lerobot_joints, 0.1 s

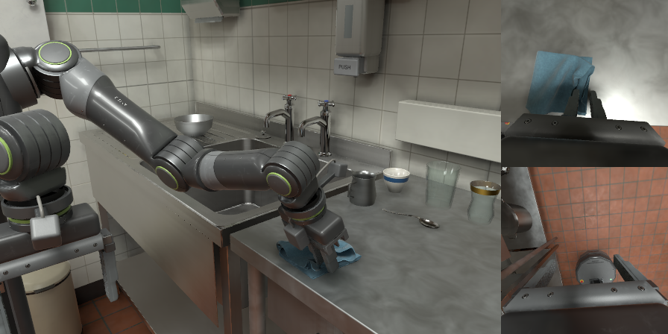R joints 65 -23 54 -3 -115 32, 593 94 992, 0 0 -100, 0 -100 0, 110. L joints 48 31 53 1 -101 75, 644 507 922, -1 41 -91, 100 -6 -3, 20. Torso joints 734. Camera 1058 48 1307, -77 55 -32, 59 80 -3
{"right_j1.pos": 65.4, "right_j2.pos": -22.7, "right_j3.pos": 53.7, "right_j4.pos": -3.0, "right_j5.pos": -115.4, "right_j6.pos": 32.0, "right_grip.pos": 100, "left_j1.pos": 48.2, "left_j2.pos": 30.5, "left_j3.pos": 53.3, "left_j4.pos": 1.1, "left_j5.pos": -100.7, "left_j6.pos": 74.7, "left_grip.pos": 18, "t1.pos": 733.9}

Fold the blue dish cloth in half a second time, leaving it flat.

{"right_j1.pos": 65.4, "right_j2.pos": -22.7, "right_j3.pos": 53.7, "right_j4.pos": -3.0, "right_j5.pos": -115.4, "right_j6.pos": 32.0, "right_grip.pos": 100, "left_j1.pos": 48.4, "left_j2.pos": 30.7, "left_j3.pos": 53.9, "left_j4.pos": 1.3, "left_j5.pos": -101.5, "left_j6.pos": 74.5, "left_grip.pos": 18, "t1.pos": 734.0}
